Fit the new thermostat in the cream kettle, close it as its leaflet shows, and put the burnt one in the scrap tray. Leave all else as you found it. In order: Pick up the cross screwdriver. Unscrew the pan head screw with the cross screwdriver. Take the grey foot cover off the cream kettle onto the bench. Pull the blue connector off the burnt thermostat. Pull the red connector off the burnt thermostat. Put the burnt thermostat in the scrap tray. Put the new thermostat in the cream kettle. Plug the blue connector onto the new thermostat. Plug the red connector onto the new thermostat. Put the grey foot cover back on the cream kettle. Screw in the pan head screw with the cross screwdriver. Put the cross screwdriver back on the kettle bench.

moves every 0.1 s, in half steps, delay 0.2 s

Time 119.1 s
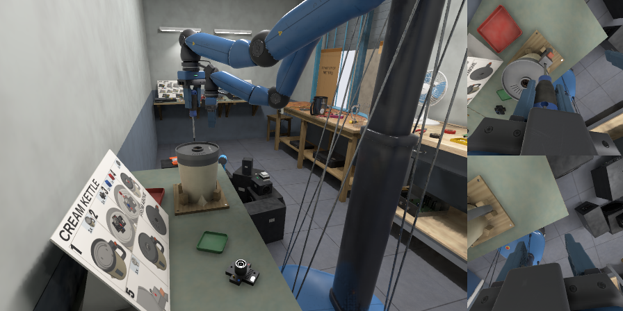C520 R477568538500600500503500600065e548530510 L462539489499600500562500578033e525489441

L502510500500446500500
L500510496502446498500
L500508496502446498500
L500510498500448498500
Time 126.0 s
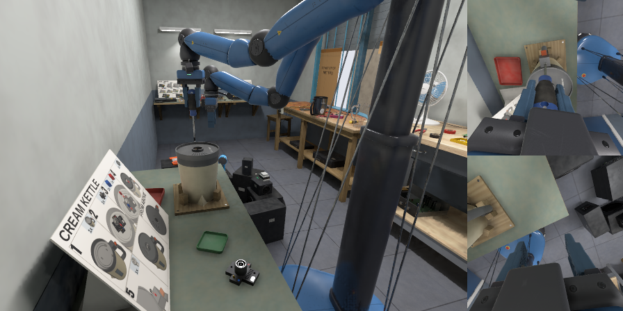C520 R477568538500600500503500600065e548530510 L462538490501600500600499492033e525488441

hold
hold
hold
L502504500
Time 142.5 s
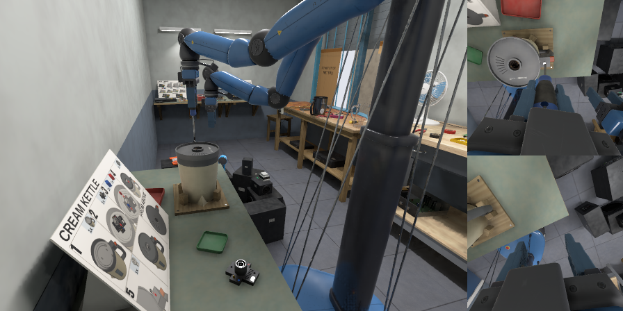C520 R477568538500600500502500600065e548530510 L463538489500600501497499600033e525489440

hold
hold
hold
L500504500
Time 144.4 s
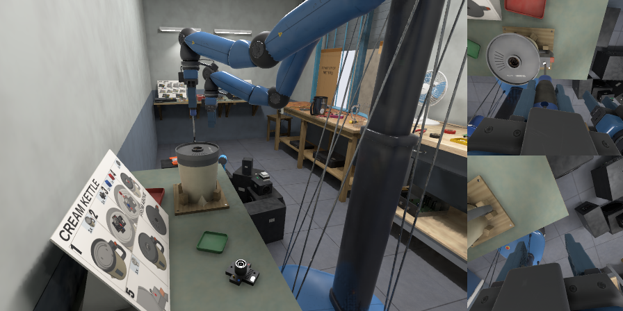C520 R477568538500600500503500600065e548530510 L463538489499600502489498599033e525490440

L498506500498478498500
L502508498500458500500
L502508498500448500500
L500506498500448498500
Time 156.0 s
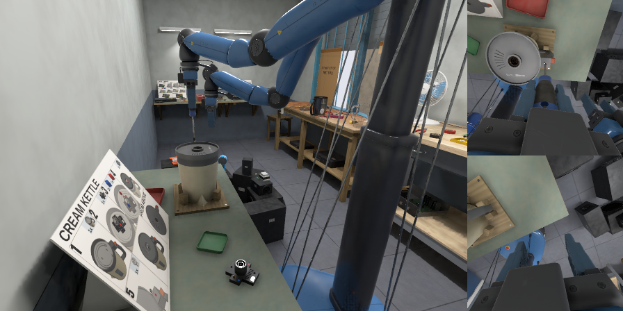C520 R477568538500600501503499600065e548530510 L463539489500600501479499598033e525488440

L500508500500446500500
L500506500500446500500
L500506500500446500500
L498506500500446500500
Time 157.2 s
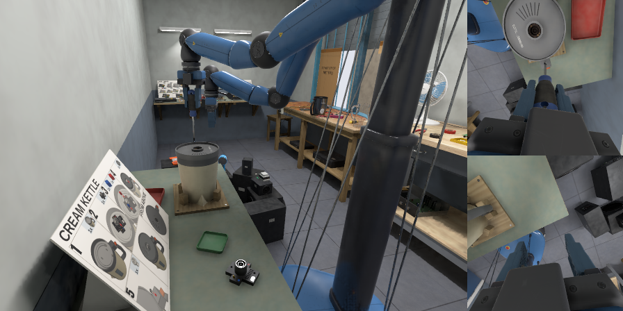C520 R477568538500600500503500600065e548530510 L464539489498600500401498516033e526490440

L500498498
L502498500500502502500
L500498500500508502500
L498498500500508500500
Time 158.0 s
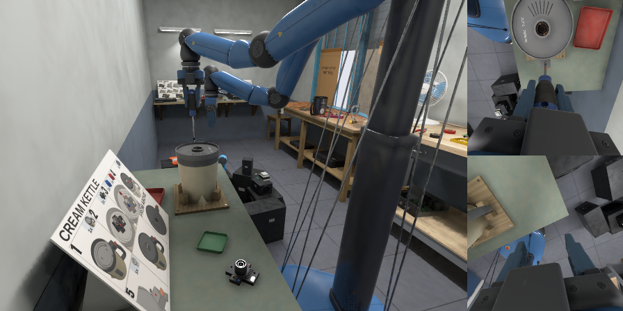C520 R477568538500600500503500600065e548530510 L464538489499600500400499499033e525489440

hold
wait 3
L500498500
hold
L500498500500506500500
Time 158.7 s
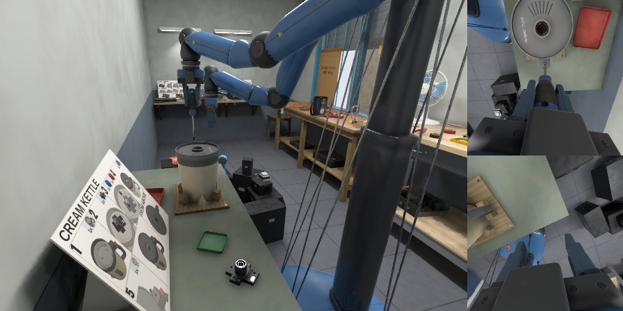C520 R477568538500600500503500600065e548530510 L463538489499600500400499499033e526490440

L500498500500536500500
L502498500500568500500
L502498500500582500500
L502500500500582500500
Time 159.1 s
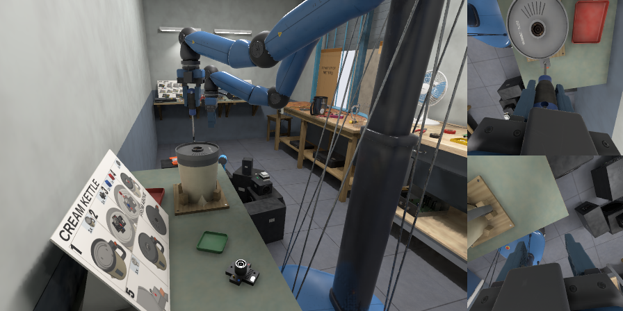C520 R477568538500600500503500600065e548530510 L463537489499600500402499518033e525489440

L500500500500582500500
L500500500500584500500
L502498500500584500500
L502498500500584500500
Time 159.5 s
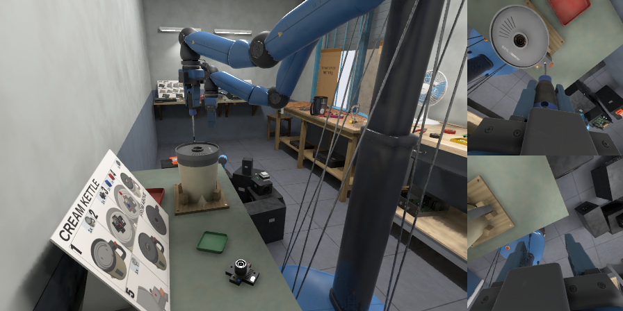C520 R477568538500600500503500600065e548530510 L463537489499600501431499573033e525489440

L502498500500584500500
L500498498500584500500
L500498498500584500500
L500498500500584500500
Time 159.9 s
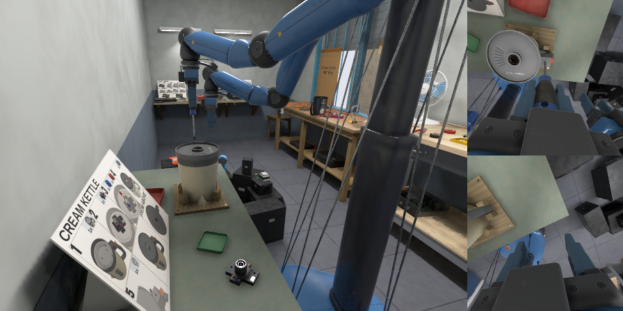C520 R477568538500600500503500600065e548530510 L463537489500600501489499599033e525489440

L500498500500584500500
L500498500500584500500
L500498500500584500500
L500498500500584500500
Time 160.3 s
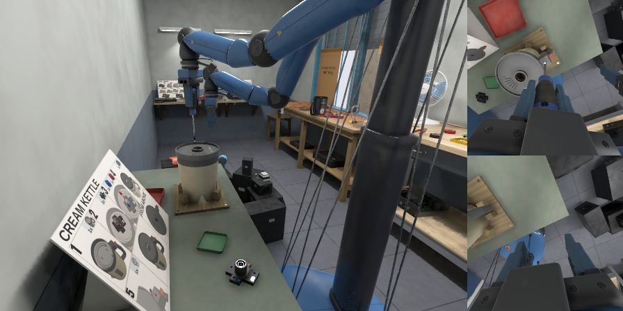C520 R477568538500600500503500600065e548530510 L462537489501600501550498586033e525489440

L500498498500584500500
L502500498500584500500
L504500498500584502500
L504500500500578502500
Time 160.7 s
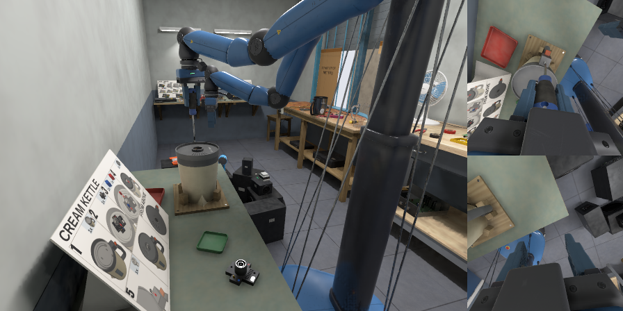C520 R477568538500600500503500600065e548530510 L462537489502600501592498539033e524488440

L500498500500548500500
hold
L500498500500502500500
hold
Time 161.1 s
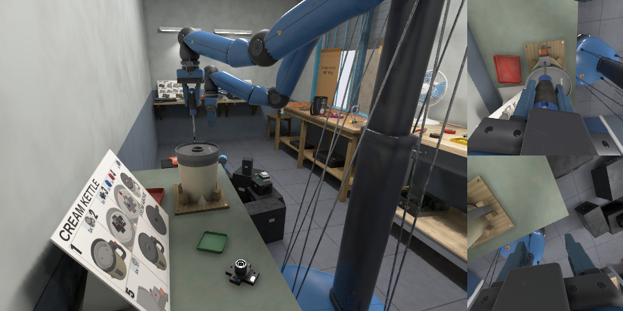C520 R477568538500600500503500600065e548530510 L462537489501600500600499494033e525488440

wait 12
L500500500
L500502502
L500504502
L502506500
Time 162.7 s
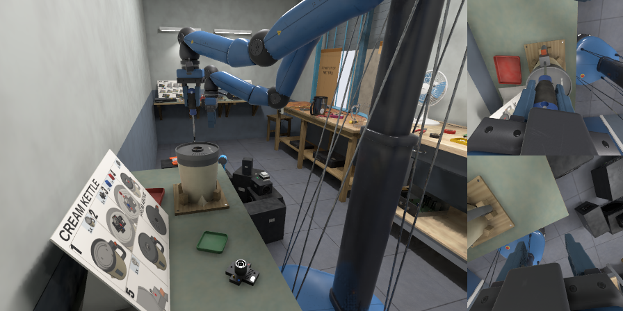C520 R477568538500600500503500600065e548530510 L462537489501600500600499494033e525488440

hold
L502504500
L502506500
hold
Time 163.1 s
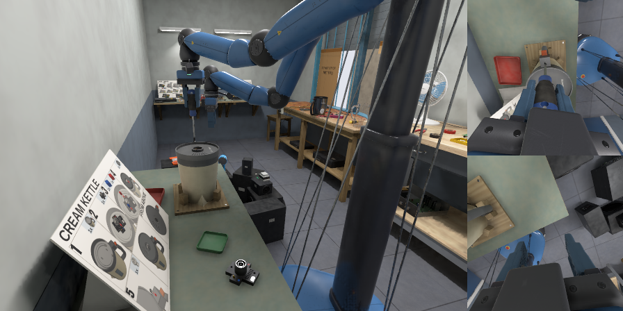C520 R477568538500600500503500600065e548530510 L462538490501600500600499494033e525488440

hold
hold
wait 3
L502506500
hold
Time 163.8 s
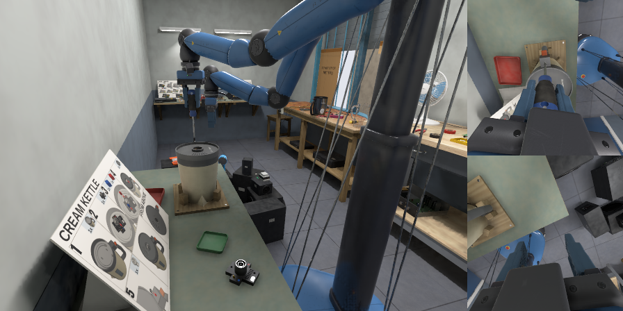C520 R477568538500600500503500600065e548530510 L462538490501600500600499494033e525488441

hold
L500508498500488498500
L500508500500464498500
L500508500500448498500
L504506500500442500500
L504508498500440500500
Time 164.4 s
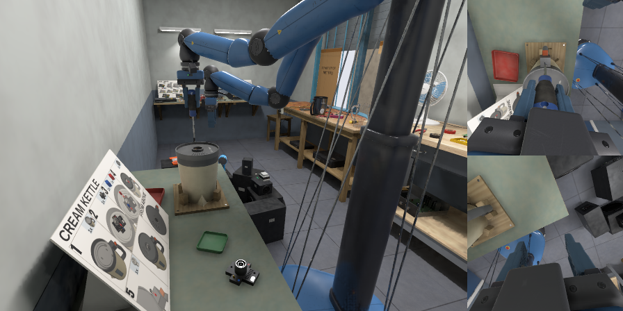C520 R477568538500600500503500600065e548530510 L462539490501600500599499512033e525488441

L502506498500440498500
L500506496500436496500
L502506498500436498500
L502506498500446498500
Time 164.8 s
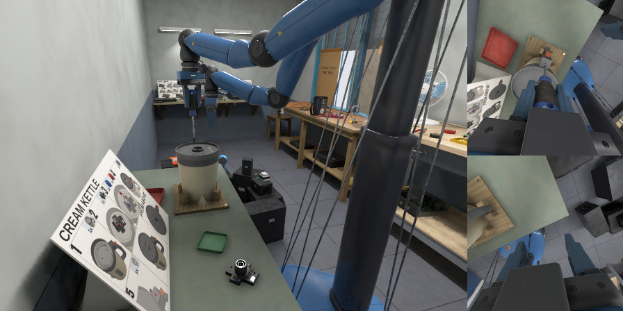C520 R477568538500600500503500600065e548530510 L462539490500600501586499551033e525489440

L502506500500462498500
L502506500500472498500
L500506500500478498500
L502506500500478498500
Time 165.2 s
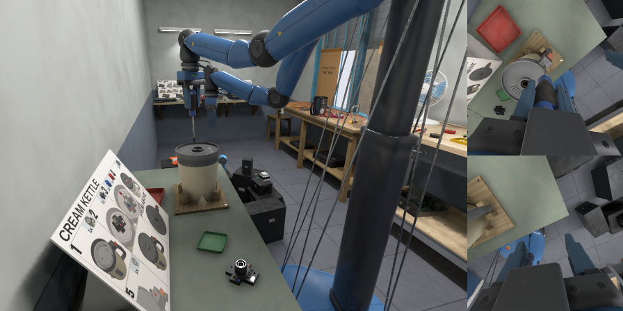C520 R477568538500600500502500600065e548530510 L462539489500600501564499577033e525489440

L502506500500478498500
L500506500500476498500
L500508500500476498500
L500506500500476498500
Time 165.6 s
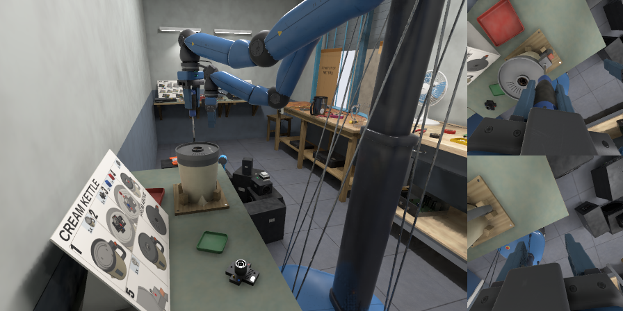C520 R477568538500600500503500600065e548530510 L462539489500600501553499585033e525489440

L502506500500476498500
L502506498502476498500
L502506496502476498500
L500500502498508500500
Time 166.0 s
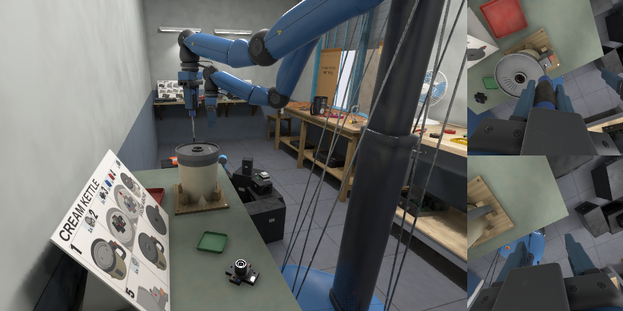C520 R477568538500600500503500600065e548530510 L462539489499600501542499591034e525488441

hold
L500498502500506500500
hold
hold
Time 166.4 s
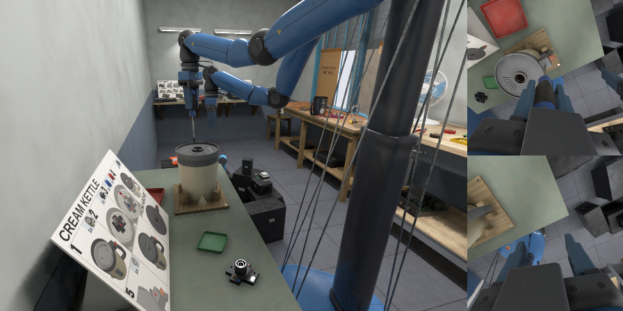C520 R477568538500600500503500600065e548530510 L462539489500600500541500591033e525488441

L500496500
L500494500
L500492502
L500490502
L500486500
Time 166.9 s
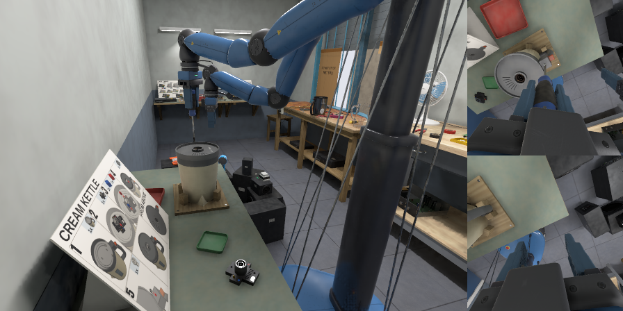C520 R477568538500600500503500600065e548530510 L462539489500600501541500591033e525488441

L502484498
L502486498
L502488500
L500490500
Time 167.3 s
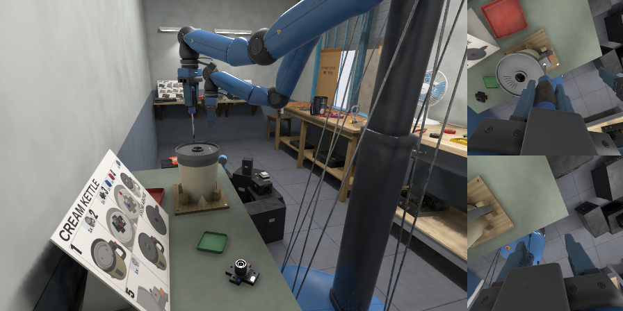C520 R477568538500600500503500600065e548530510 L462536490499600501541499591033e525488441

L500494500
hold
hold
R500498494 L497498488502498504500
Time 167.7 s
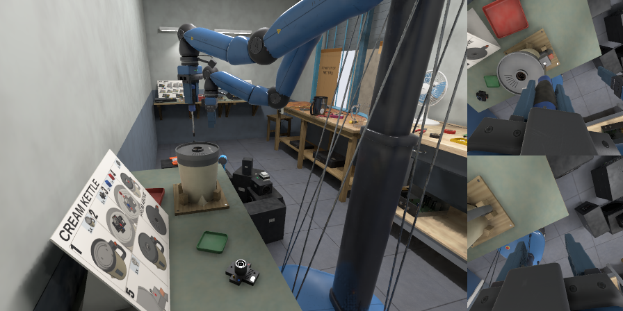C520 R477568538500600500503500600065e548530510 L462534489499600501541499591033e524487441

R499496488 L491496472506496508500
R501492482500498500500 L488496457509494514500
R499490478500496500500 L481496445511494518500
R497490472500494500500 L477496425515492521500
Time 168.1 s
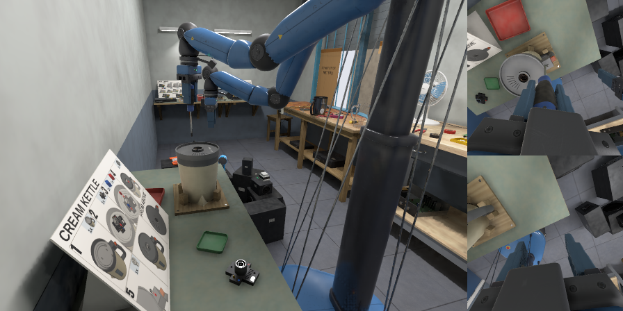C520 R476568537500600500502500600065e548530509 L460534486495600504539498592033e525491438

R496490466 L476494409517488525500
R496492464500496502500 L482492405515488527500
R496492464500494502500 L490492406511488530500
R496494464500496500500 L494492404511486530500
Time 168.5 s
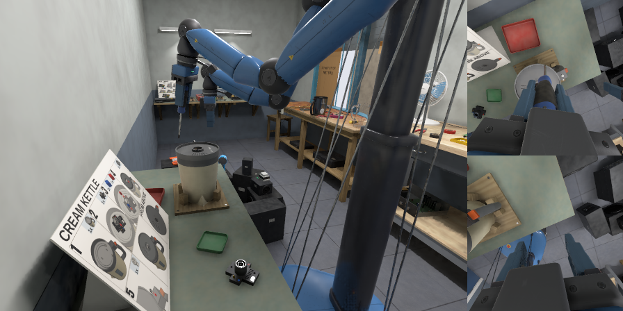C520 R476565530500600501499499600065e548531507 L456533469477596514533494594033e531507426

R494496464500496500500 L493490400511486528500
R494498466500496500500 L495490398509486528500
R494498466500496500500 L495490396507484526500
R496498464500496500500 L497488394505484524500
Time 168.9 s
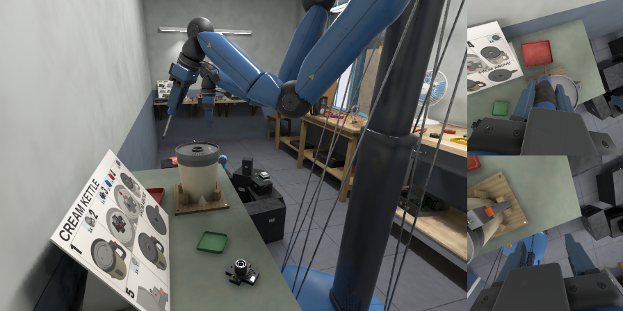C520 R475565522499600501495499600065e549531505 L454531447455587519525492596033e541520412

R496500464500496500500 L501488396503482524500
R496500464500496500500 L505486398501482524500
R496498464500496502500 L505482396501482522500
R496498464498496502500 L507482394501482522500
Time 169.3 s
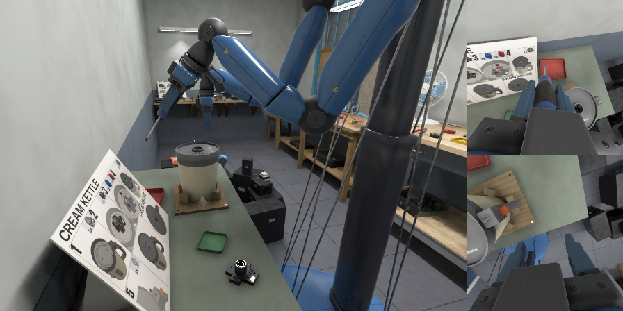C520 R474564515500600501492499600065e549531503 L454528424438577515514492599033e553528401

R496500462498496500500 L507484396499482522500
R496500462500496500500 L509484399499480520500
R496500464500496500500 L511482399499480518500
R498500464500496500500 L517482397497480516500
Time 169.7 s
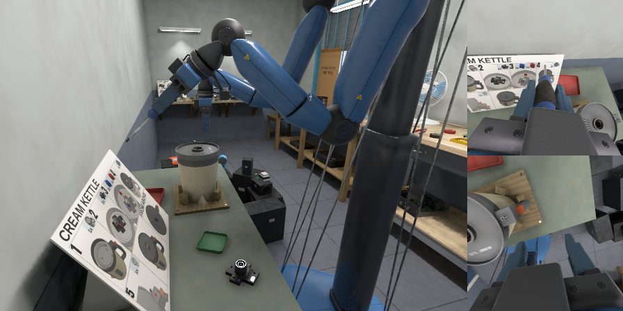C520 R473564506499600501489499599065e549531501 L456524401424565506502493600033e564532393

R498498464500496500500 L521484397495478514500
R498498464500496500500 L525484399495476512500
R496500464498496500500 L527482399495476512500
R496500466498496500500 L529484397495478512500
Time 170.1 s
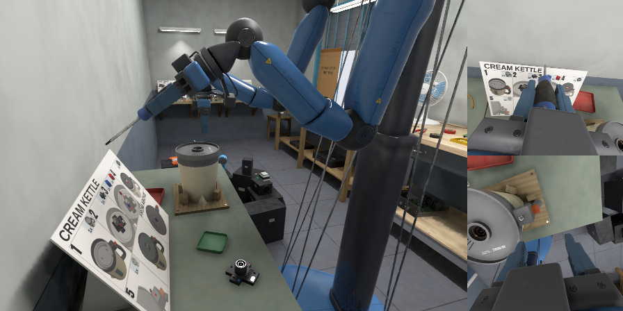C520 R472564498499600501486499599065e549531499 L460521378417556492487495599033e572534390

R496498466500496500500 L529486401495478512500
R496496466500496500500 L530486405495476512500
R496496464500496500500 L534486402495476512500
R496498462500496498500 L542484402494476510500
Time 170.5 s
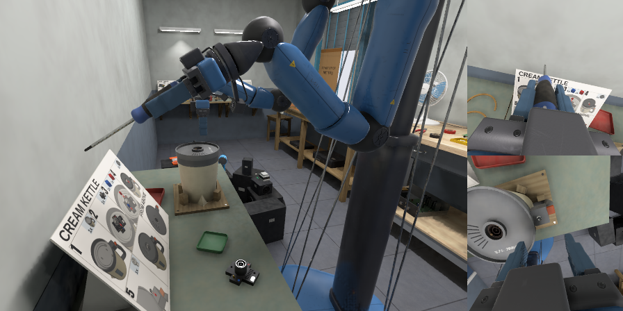C520 R471564491499600501483499599065e548531497 L466517356415548476471496596033e578535389

R496498464500496498500 L548484404494476508500
R496500464500496500500 L556486409494476506500
R496500464498496500500 L562488413494476506500
R496498466498496500500 L562486415494474504500
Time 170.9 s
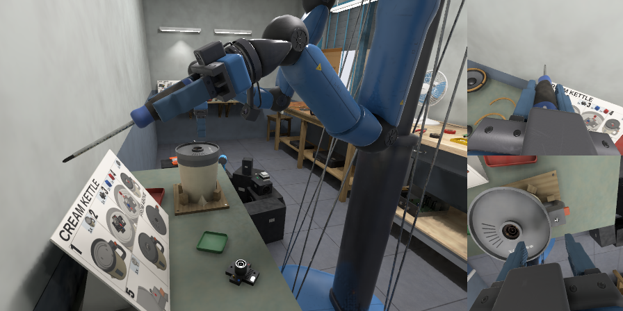C520 R470564483500600501480499598065e546530494 L476514334418540459455497589033e583535389

R498498466500496500500 L564490415494474504500
R498500464500496500500 L564490411494476504500
R496500462500496500500 L562490415494476504500
R497498468500496500500 L555490427494478504500
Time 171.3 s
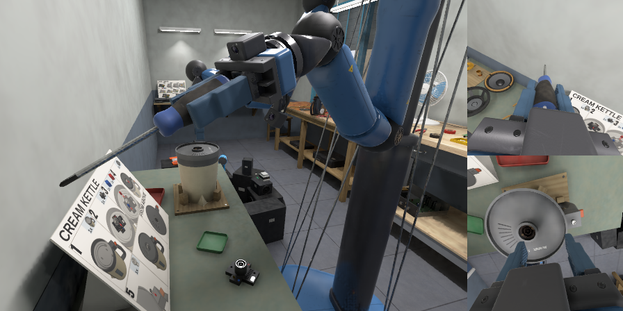C520 R470564475500600501477499597065e544530492 L491512315426535443439499579033e586535390

R497498474 L547492440494482504500
R499500482 L536492456496486502500
R499500488500498500500 L527492469498490500500
R500498494 L515494483
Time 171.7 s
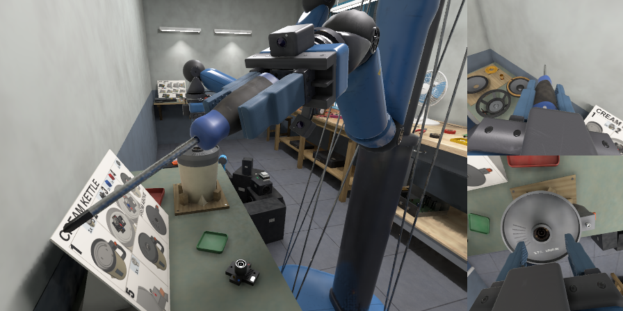C520 R469564468500600501475499597065e543529489 L502510300434531432428500570033e586535390

hold
R500500500
hold
hold
R500504500
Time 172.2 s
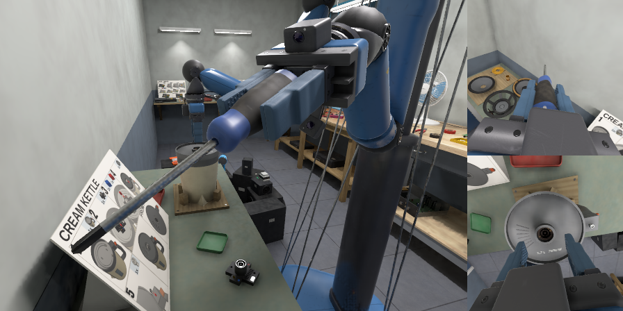C520 R469564467500600501474499597065e542529488 L505509297436531430426500567033e586535389

R500510502
R500516502
R500520502498500500497 L500498500
R502524500
R502528500
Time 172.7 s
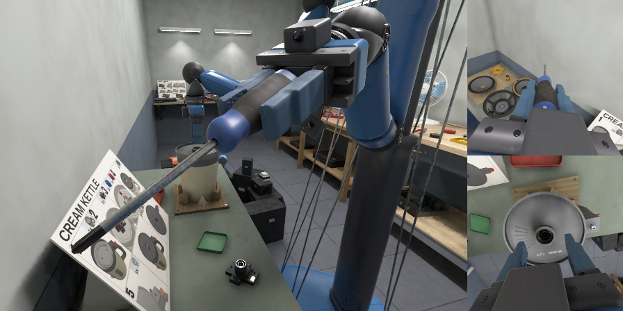C520 R469566467500600501474499597065e543529489 L505509297436531430426500567033e586535389

R502526500
R500522498500500502495
R498516498
R498512500
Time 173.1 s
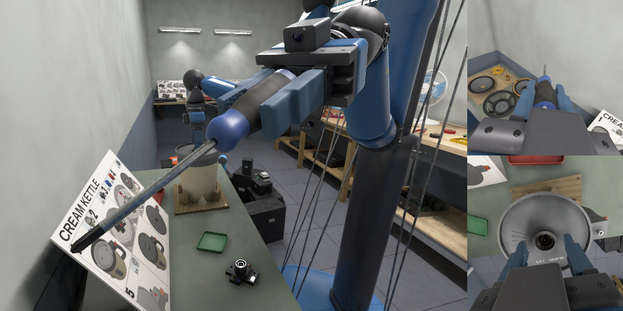C520 R469572467500600500474500597062e544529489 L505509297436531430426500567033e586535389

hold
hold
hold
R502500500500500500460
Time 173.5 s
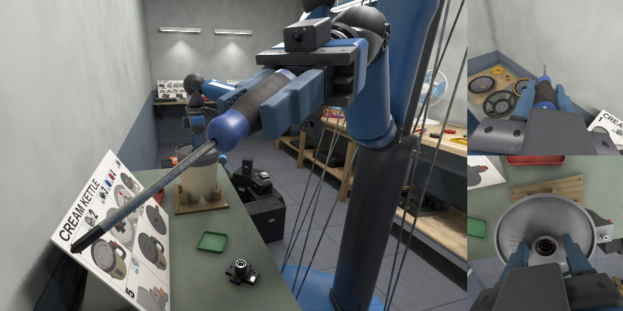C520 R469574467499600500474499597060e545530489 L505509297436531430426500567033e586535389

R502500500500500500460
R500498500500500500460
hold
R500500500500500500460
R500500500500500500460
R500500500500500500490
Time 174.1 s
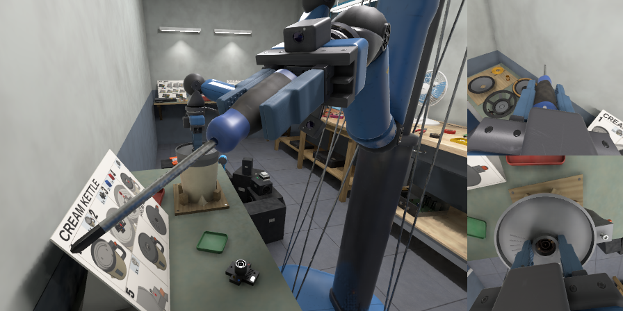C520 R469574467499600500474499597043e545530489 L505509297436531430426500567033e586535389

R500500500500500500490
R500500500500500500490
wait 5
R500498502
R500494502
R500492502
R500488500
R502482500
R502484500
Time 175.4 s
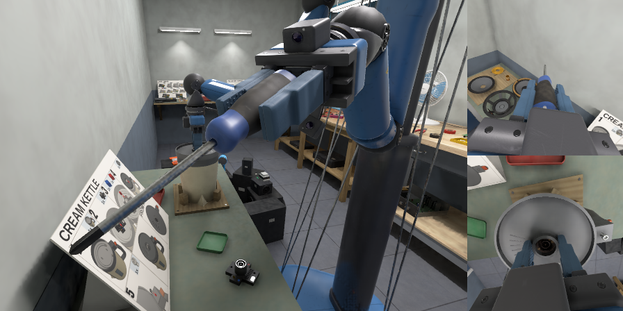C520 R469574467499600500474500597043e545530489 L504509297436531430426500567033e586535389

R500488500
R498486502 L500500500
R500486502
R502486500
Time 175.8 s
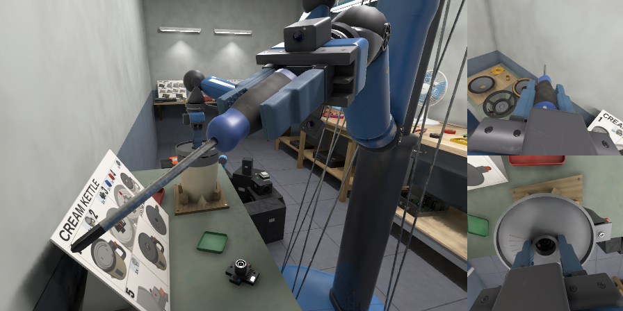C520 R469571467500600500474500597043e544529489 L505509297436531430426500567033e586535389

R502488500
R502488500
R500488500
R500488500
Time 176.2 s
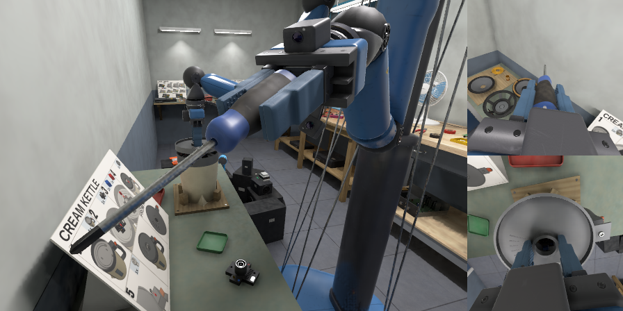C520 R469568467499600500474499597043e544529489 L505509297436531430426500567033e586535389

R500490500
R500492502
R500494502
hold
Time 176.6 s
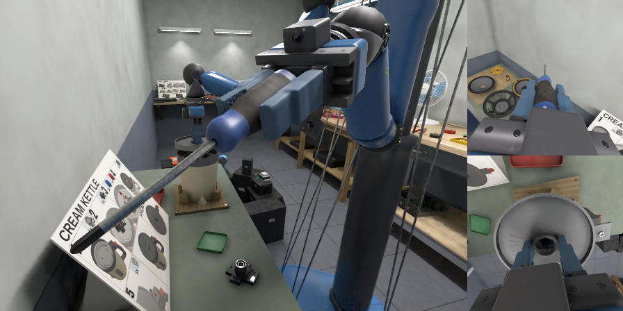C520 R469566467499600500474499597043e543529489 L505509297436531430426500567033e586535389

hold
R499500512
R495498524
R494498538
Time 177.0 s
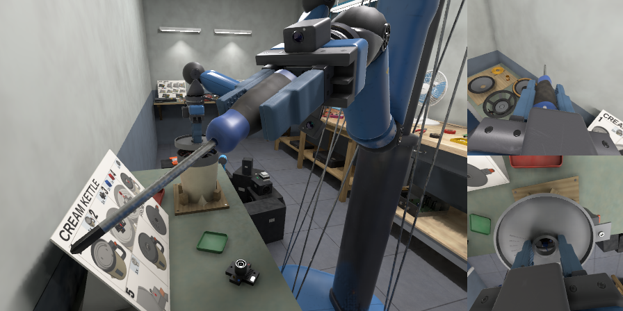C520 R469565467499600500474499597043e543529489 L505509297436531430426500567033e586535389

R492498552
R489498567
R488496577
R488496581
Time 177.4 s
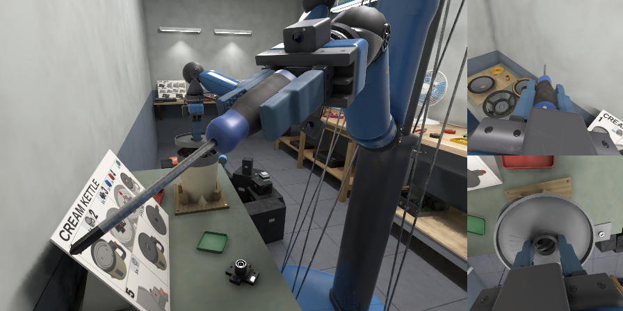C520 R467565475499600500474500597043e543529491 L505509297436531430426500567033e586535389

R488498583502500500500
R490498583 L500500502500498502500
R492496580
R492496578
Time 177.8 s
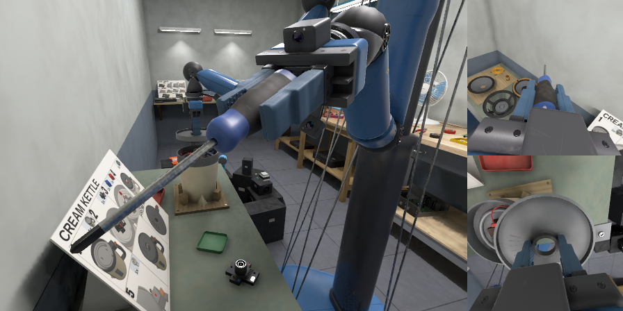C520 R464565492499600500474500597043e541529497 L505509297436531430426500567033e586535389

R492500580
R492500582
R492498582
R494502580
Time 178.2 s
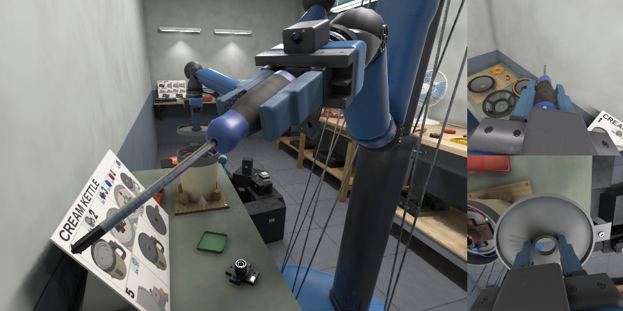C520 R462565510500600500474499597043e539528502 L505509297436530429426500567033e586535389

R496514576
R500540554
R501564530
R505576512
